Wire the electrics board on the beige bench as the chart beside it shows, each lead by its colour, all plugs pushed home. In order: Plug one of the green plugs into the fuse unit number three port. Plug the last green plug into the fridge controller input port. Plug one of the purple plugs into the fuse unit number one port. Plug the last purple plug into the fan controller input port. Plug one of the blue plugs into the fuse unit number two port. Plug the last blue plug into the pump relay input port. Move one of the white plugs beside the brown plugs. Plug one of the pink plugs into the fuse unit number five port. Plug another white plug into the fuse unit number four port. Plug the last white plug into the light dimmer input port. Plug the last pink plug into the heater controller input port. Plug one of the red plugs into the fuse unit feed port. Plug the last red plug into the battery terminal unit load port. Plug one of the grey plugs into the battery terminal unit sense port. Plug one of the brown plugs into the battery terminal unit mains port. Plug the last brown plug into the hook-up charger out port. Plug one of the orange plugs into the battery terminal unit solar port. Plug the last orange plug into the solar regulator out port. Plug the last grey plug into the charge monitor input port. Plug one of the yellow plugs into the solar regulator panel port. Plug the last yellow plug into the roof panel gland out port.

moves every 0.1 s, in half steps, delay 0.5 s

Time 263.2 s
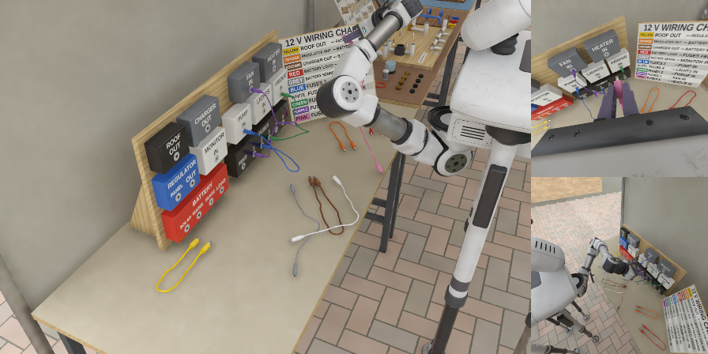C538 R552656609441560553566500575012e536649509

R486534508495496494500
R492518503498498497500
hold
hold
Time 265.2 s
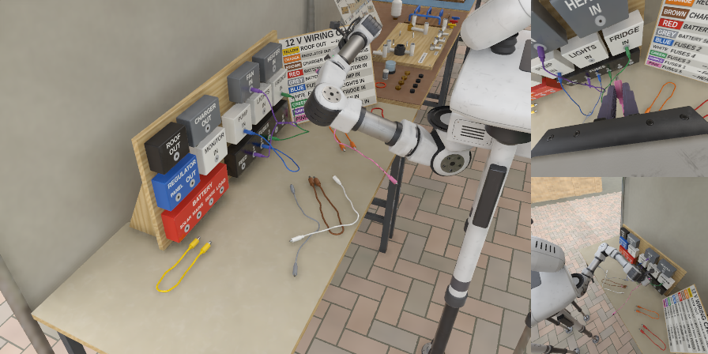C538 R534688623443576533554504584012e529662523

R497550530490496500500
R497550530490494500500
R497548530490494500500
R498548531490496500500
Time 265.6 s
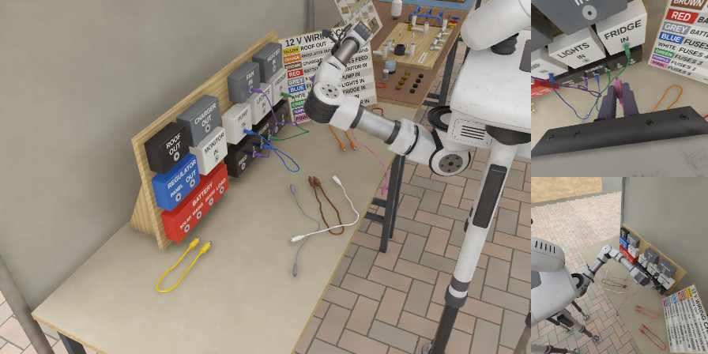C538 R530698630443578526551509585012e529664531

R497550530490496500500e514506545
R496552528490496500500
R496552525490496500500
R495556516490498500500
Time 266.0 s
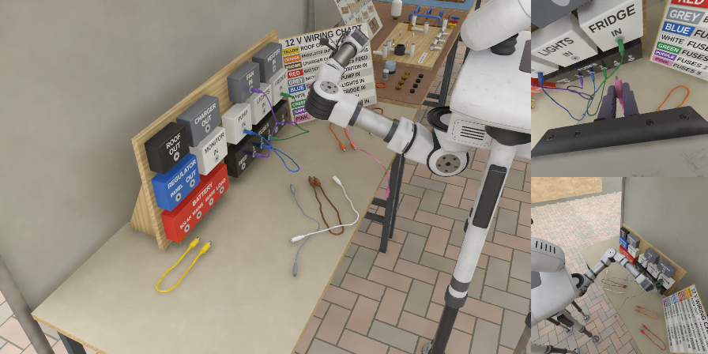C538 R530708636442579517548516587012e531668541

R492558509491498502500
R491558504491498502500
R495558504491500502500
R495558506492500503500
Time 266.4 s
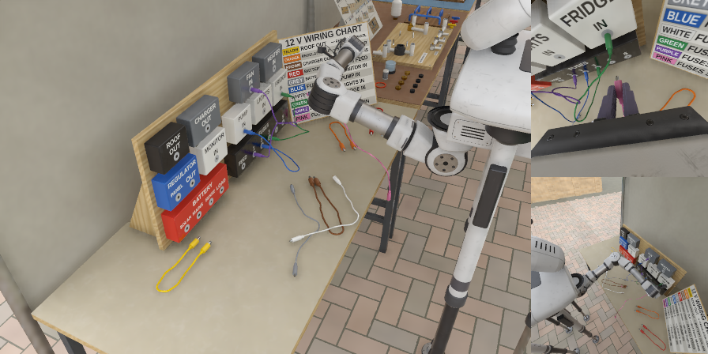C538 R529720643441580509545523587012e533670551

R495558506492500503500
R492558506491500502500
R485558506491500502500
R475550506
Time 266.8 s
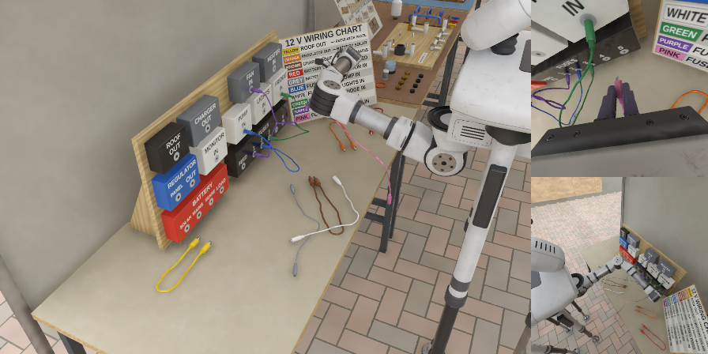C538 R527734645440580502543530585012e535677558

R465542506498500501500
R466530505
R475522504
R487512502
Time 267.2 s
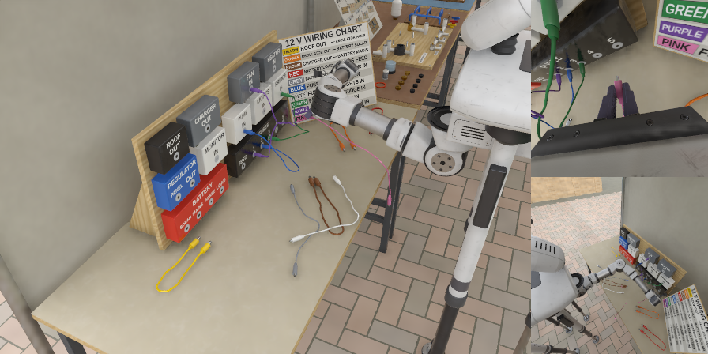C538 R526745646439579497542536583012e536681562

hold
hold
R500498500
hold
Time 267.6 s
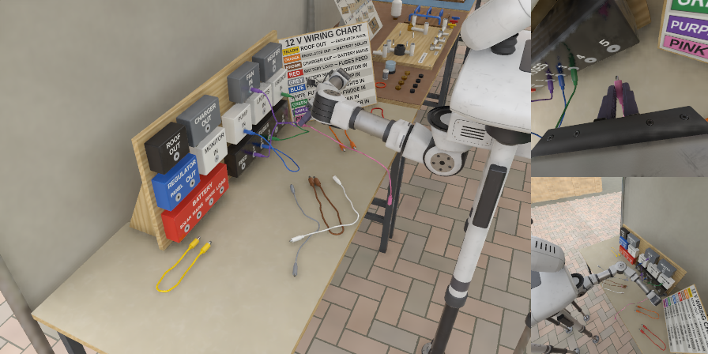C538 R519753647438579496542537583012e536686564

hold
hold
hold
hold
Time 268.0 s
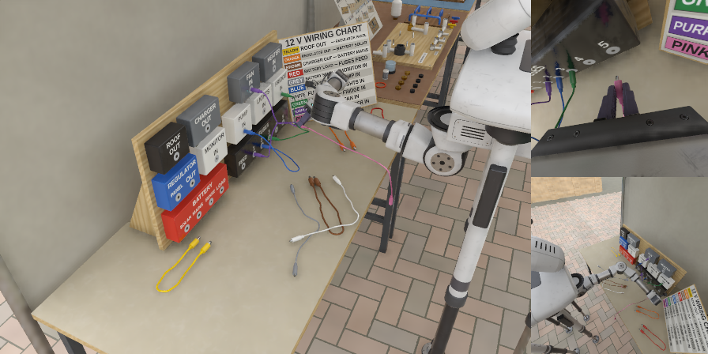C538 R518754648438579496542537583012e536687564

hold
R497500502
R494500505
R489502506
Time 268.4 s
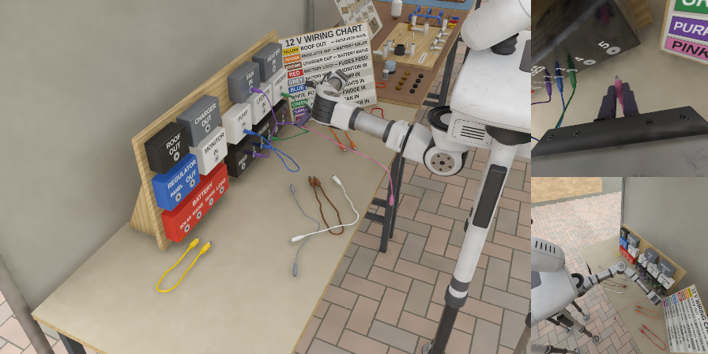C538 R518754648438579496542537583012e536687564

R489502506e500510503
R489500506
R489500506
R489502506
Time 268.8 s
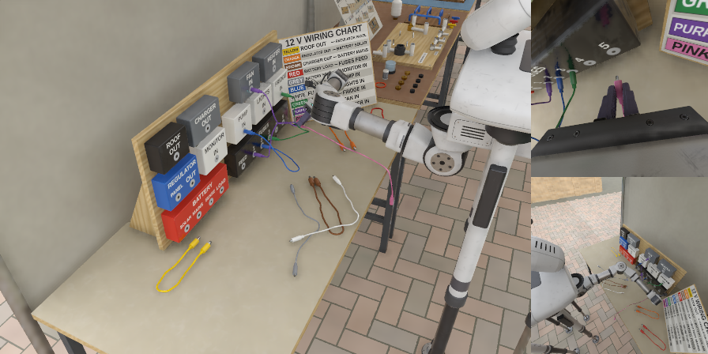C538 R517754648438579496542537583012e536687564

R489502506
R490502507
R490500507
R489500506
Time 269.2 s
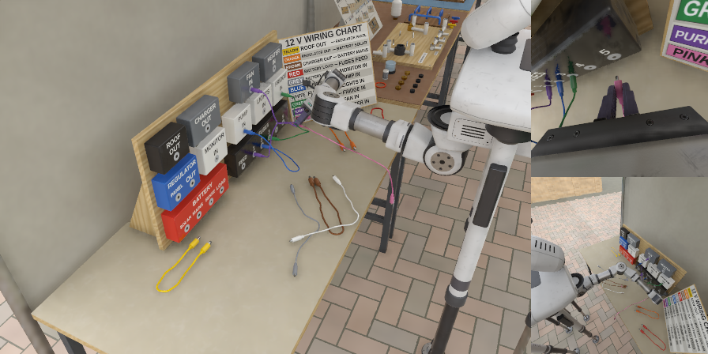C538 R515754649438579496542537583012e536688565

R489500506
R489502506
R492502506
hold
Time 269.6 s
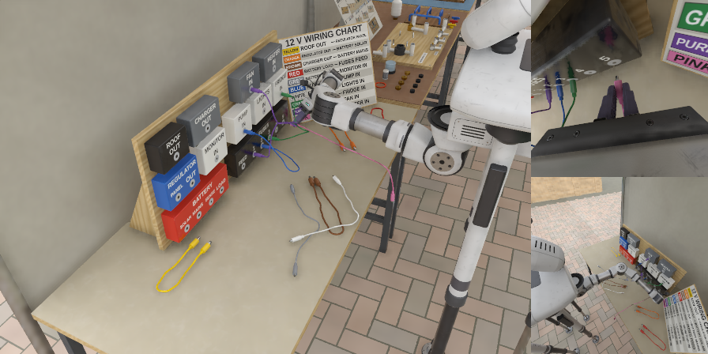C538 R513754651438579496542537583012e537689565

hold
hold
hold
hold
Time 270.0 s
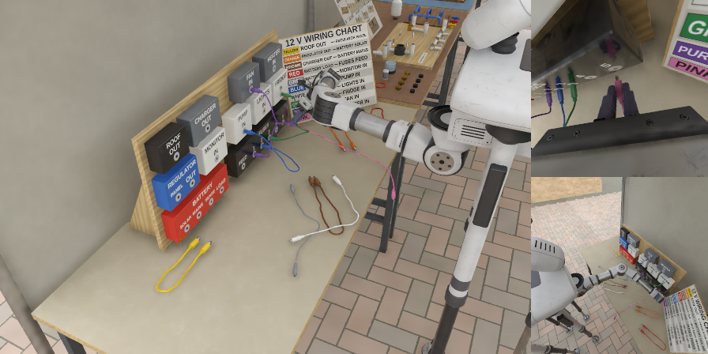C538 R511755652438579496542537583012e537690566

hold
hold
R498498501
R497498502
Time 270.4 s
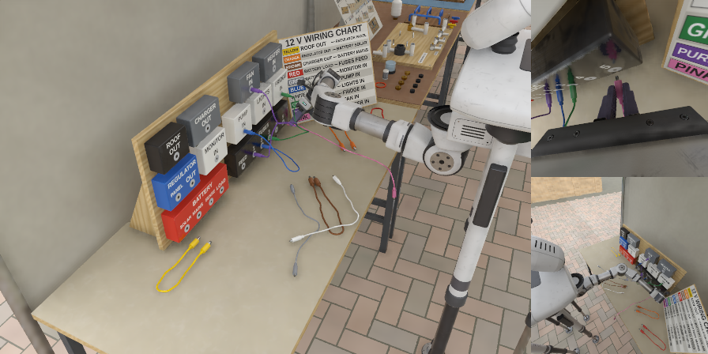C538 R511755652438579496542537583012e538690567

R496500501
R496500501
hold
R496498501
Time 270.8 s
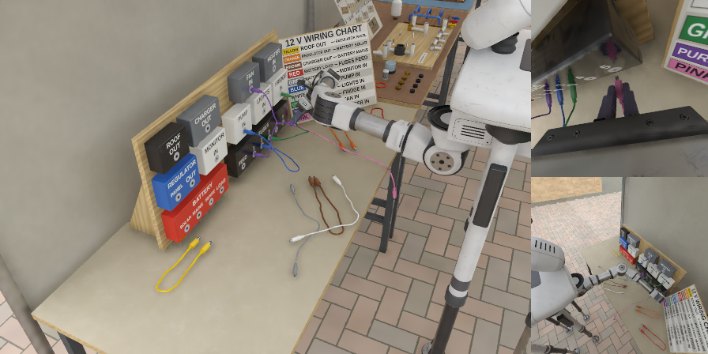C538 R511755652438579496542537583012e538690567

R496498501
R496498501
R497500502
hold
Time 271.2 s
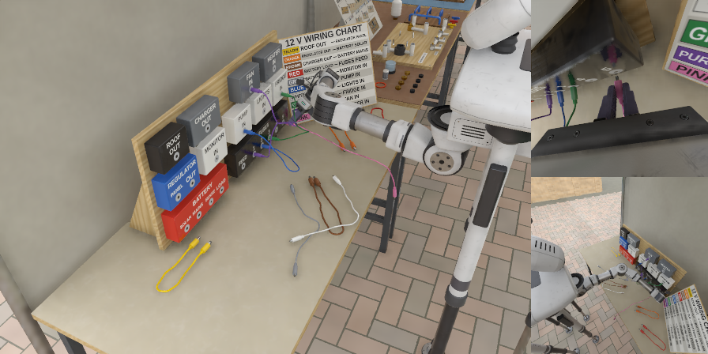C538 R510755652438579496542537583012e538690567

R498500501
R496500501
hold
R498500501
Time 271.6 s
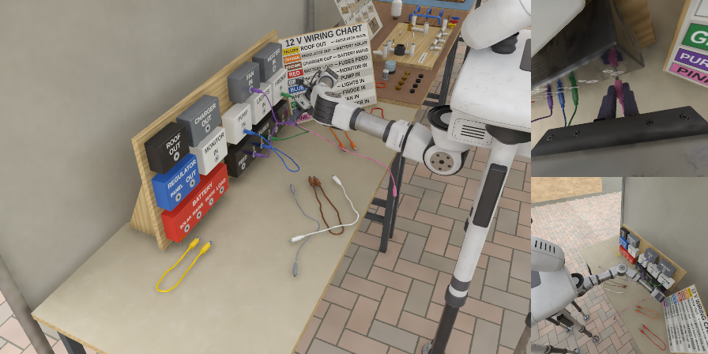C538 R509754653438579496542537583012e538690567

R498500501
hold
R497498500
R496498501
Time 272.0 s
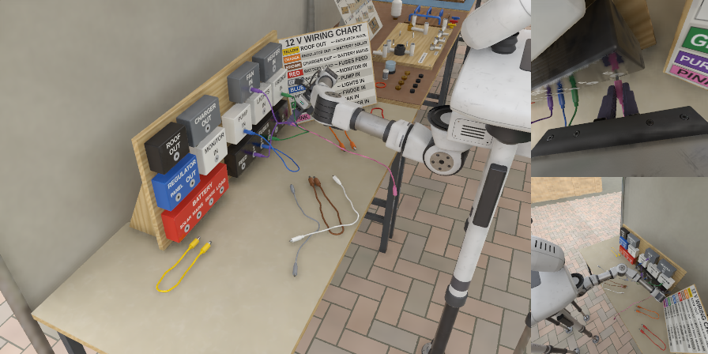C538 R508754653438579496542537583012e538690567

hold
R502500499
R502498499
hold
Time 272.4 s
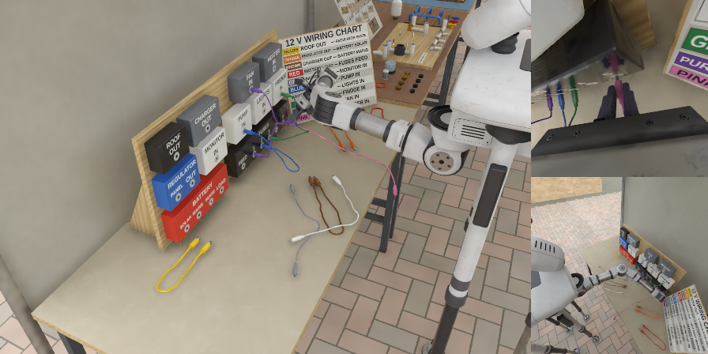C538 R508754653438579496542537583012e538690567

hold
hold
hold
R497498500
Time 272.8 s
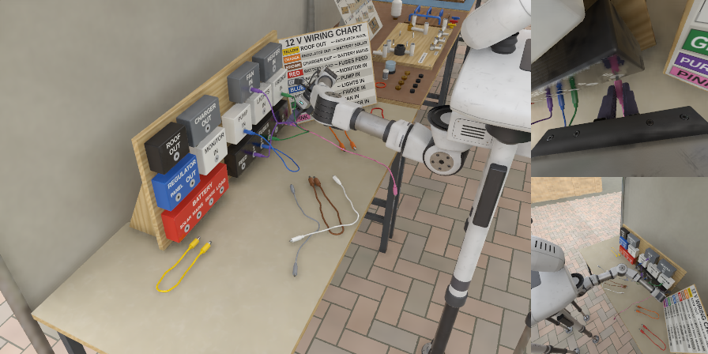C538 R508754653438579496542537583012e538690567

R493498500
R491498502
R490498503
R490498503
R490498503500500503500
R488498504
